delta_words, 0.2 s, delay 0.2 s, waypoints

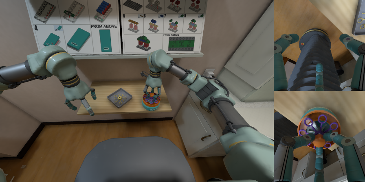R 99 431 410, 1 100 -1, 96 -1 27, 23, tips 0 -19 145, 16 9 146, -18 10 146. L -249 374 275, 0 100 0, 31 0 95, 99, tips 0 58 147, 50 -29 147, -50 -29 147. Base. Head -3 44. Camera 534, 0 70 72, 100 0 0

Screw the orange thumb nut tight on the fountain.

R down 2 tipaway 0 close 15t500516492i478488487m523487485 L right 1 tipaway 0 open 1t500500500i500500500m501500500 B500500500
